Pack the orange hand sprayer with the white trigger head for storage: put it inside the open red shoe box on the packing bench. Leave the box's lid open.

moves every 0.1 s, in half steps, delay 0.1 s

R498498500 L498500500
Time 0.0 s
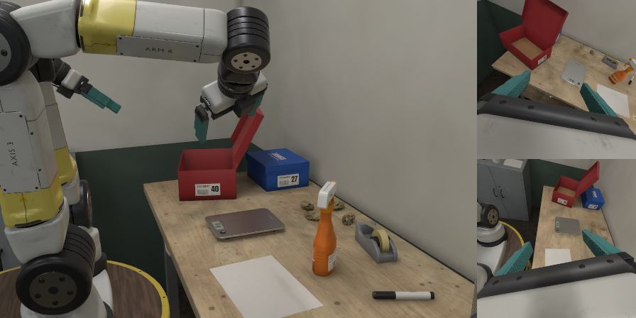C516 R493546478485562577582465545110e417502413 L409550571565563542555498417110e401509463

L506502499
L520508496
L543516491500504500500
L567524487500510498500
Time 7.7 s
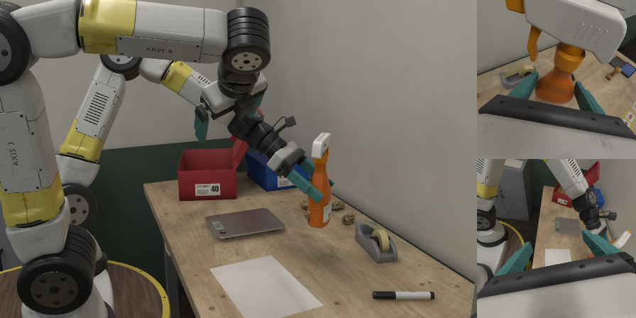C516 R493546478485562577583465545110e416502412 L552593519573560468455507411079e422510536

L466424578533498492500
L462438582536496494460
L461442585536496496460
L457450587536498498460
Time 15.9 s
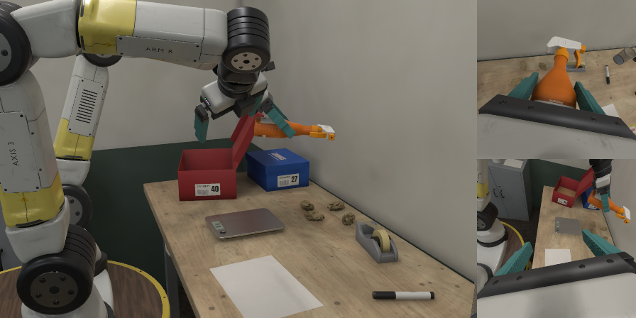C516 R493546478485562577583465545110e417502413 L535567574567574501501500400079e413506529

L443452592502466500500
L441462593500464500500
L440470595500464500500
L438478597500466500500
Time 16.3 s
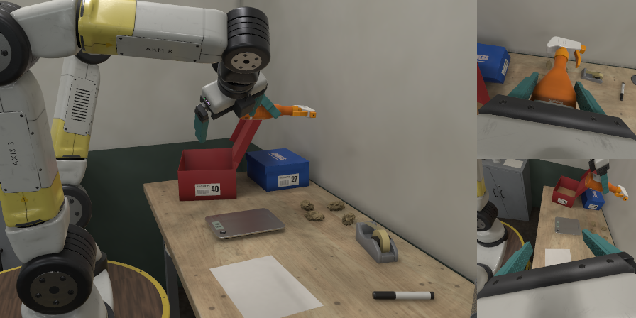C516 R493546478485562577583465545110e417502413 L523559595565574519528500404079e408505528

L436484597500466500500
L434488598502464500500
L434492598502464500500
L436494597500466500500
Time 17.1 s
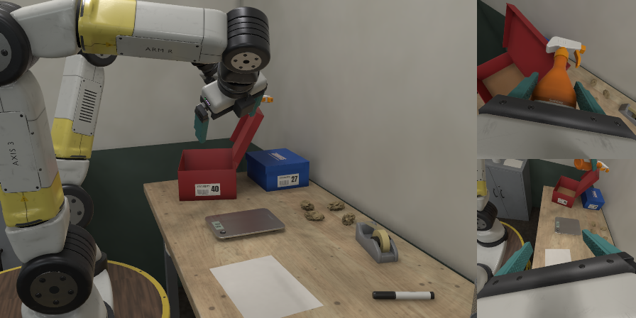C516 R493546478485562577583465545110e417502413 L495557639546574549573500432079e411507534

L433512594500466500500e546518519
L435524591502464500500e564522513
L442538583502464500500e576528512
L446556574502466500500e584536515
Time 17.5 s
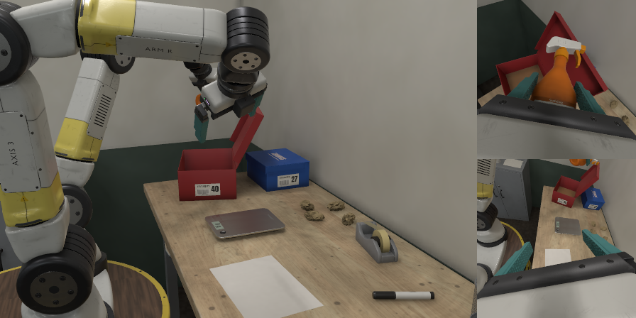C516 R493546479485562577583465545110e417502413 L481563659532574560588500453079e423512538

L452574563502466500500e594544512
L457584553502464500500e602556511
L464592542502464500500e612570510
L469598533500466502500e616586510
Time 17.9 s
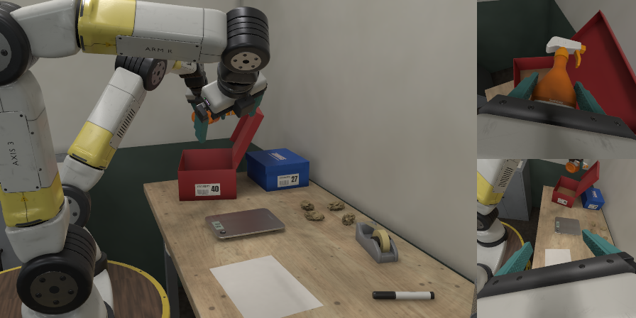C516 R493546479485562577583465545110e416502413 L472582672515573566598499478079e444523541

L474602525500470502500e608594511
L480604518502474500500e592596512
L483606512502482500500e572588513
L489606509500492500500e546570519
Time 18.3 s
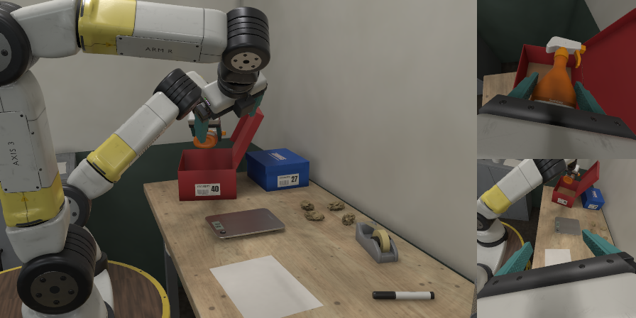C516 R493546479485562577583465545110e416502412 L468605677502573568600500497079e464542543

L491604513e523552530
L494602517e510544537
L496596517500500500500e506542538
L499586512e504540534
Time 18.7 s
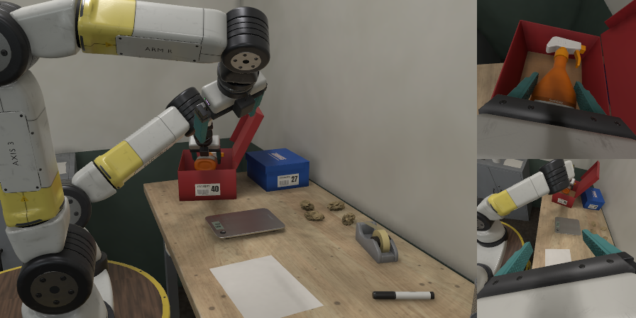C516 R493546479485562577583465545110e416502412 L467629681501573568600500498079e467553550

L500570504e501530526
L500556498e500522518
L498538496e501516512
L500522496e501512508
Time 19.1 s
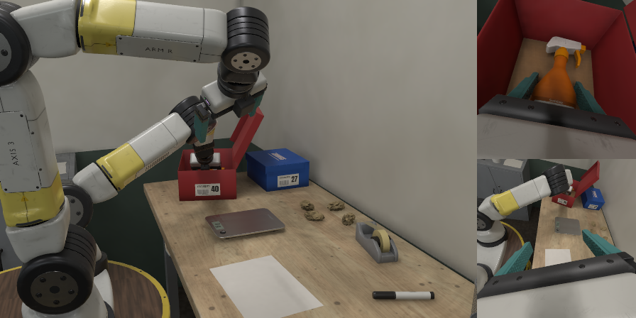C516 R493546479485562577583465545110e416502412 L467643682501573568600500498079e467558555

L500508496e502508504
Le502506502
hold
hold
L498496498500500500500
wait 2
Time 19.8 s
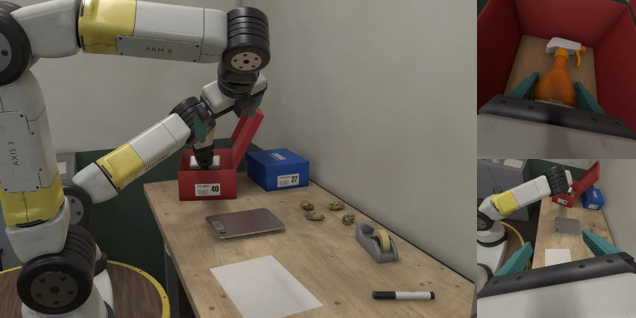C516 R493546478485562577583465545110e417502412 L467643683501573568600500498079e467558555

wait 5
L498496496500500500532
L498498498
hold
hold
hold
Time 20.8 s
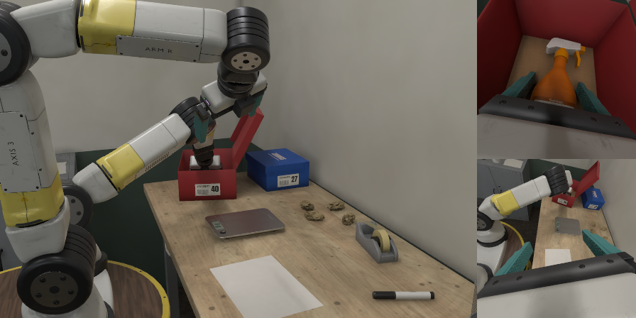C516 R493546478485562577583465545110e416502412 L467643683501573568600500498110e467558555

hold
hold
L500490496
L500476496
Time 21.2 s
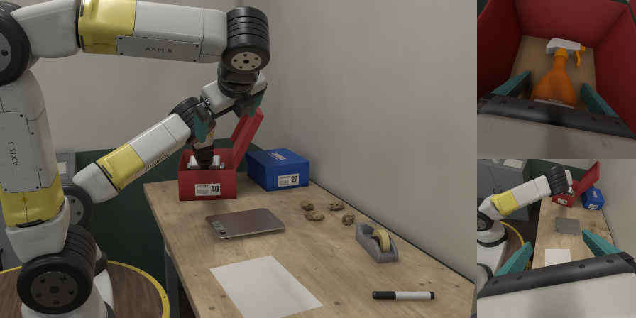C516 R493546479485562577583465545110e416502413 L467643682501573568600500498110e467558555

L500450496
L500422496
L498400498
L498394498
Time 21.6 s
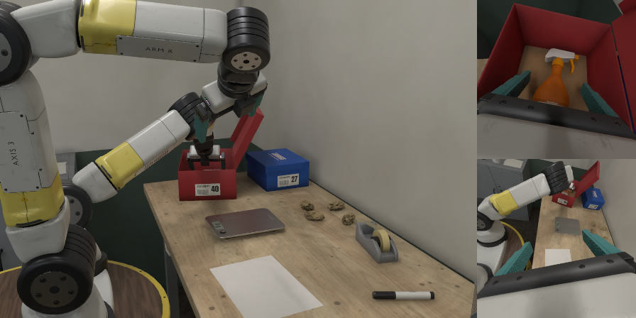C516 R493546478485562577583465545110e416502413 L467627682501573568600500498110e466552551

L499394488
L497396476
L498410458
L495428438e514474438
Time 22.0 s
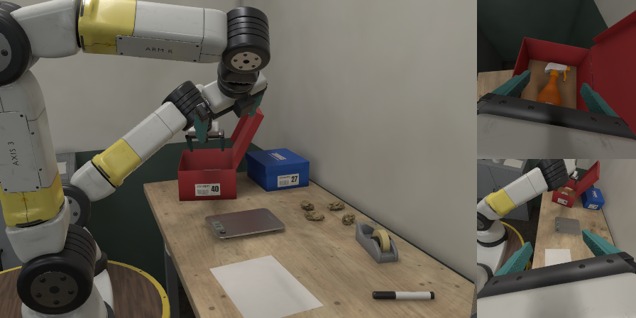C516 R493546478485562577583465545110e416502412 L467606677501573568600500498110e465543543

L498448440e520488440
L499468454
L497486474
L497496488
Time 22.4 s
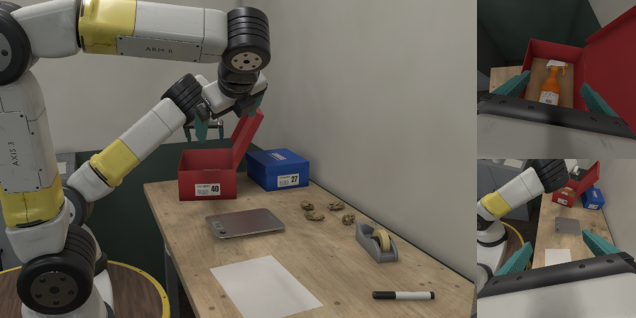C516 R493546478485562577583465545110e417502413 L467598667501573568600500498110e467540533

hold
L498498500
L498498500
hold
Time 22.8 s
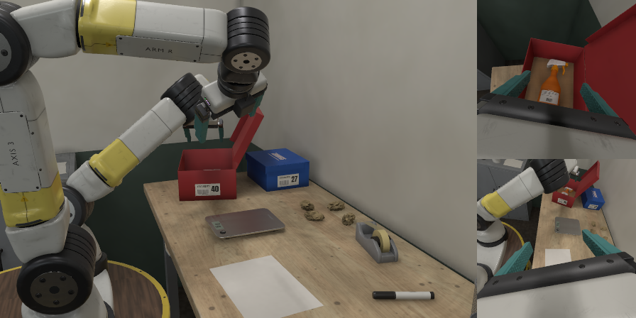C516 R493546478485562577583465545110e416502413 L467598667501573568600500498110e467540533

hold
hold
hold
hold
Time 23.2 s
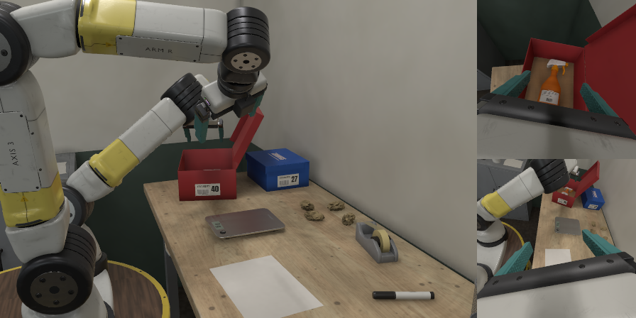C516 R493546478485562577583465545110e416502412 L467598667501573568600500498110e467540533

hold
hold
hold
hold
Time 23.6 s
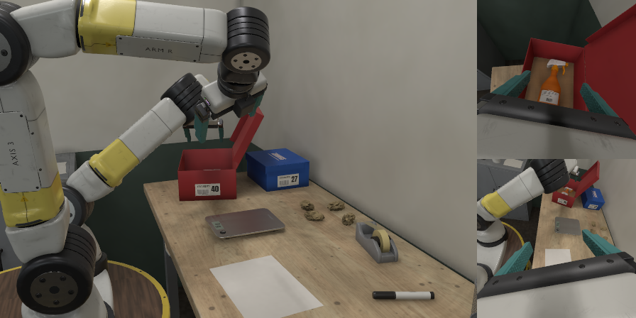C516 R493546478485562577583465545110e416502412 L467598667501573568600500498110e467540533

done
